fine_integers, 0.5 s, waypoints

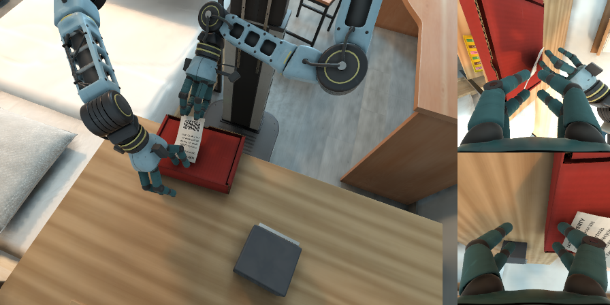R 555 -13 99, 4 47 -88, -100 -2 -5, 68, tips 19 -40 131, 19 45 131, -19 40 131, -19 -40 131. L 394 -28 148, 77 1 -63, 63 1 77, 10, tips 18 13 131, 19 -13 131, -19 -14 131, -19 14 131. Base. Camera 742 174 699, -44 -12 -89, -34 94 4
55486,-1336,9875,-19621,18999,4323,6823,1875,-3987,13091,1857,4457,13111,-1857,3981,13107,-1857,-3980,13137,39435,-2826,14781,16864,17035,8043,971,1848,1322,13131,1857,-1269,13107,-1857,-1392,13100,-1857,1377,13060,0,0,0

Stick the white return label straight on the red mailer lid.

55598,-1313,9452,-19595,18855,4155,5020,1874,-4002,13165,1857,3261,13100,-1857,3997,13105,-1857,-3999,13161,38530,-2769,15401,16710,17011,8291,1055,1849,1319,13134,1857,-1299,13069,-1857,-1395,13056,-1857,1428,13062,10,-1,-3
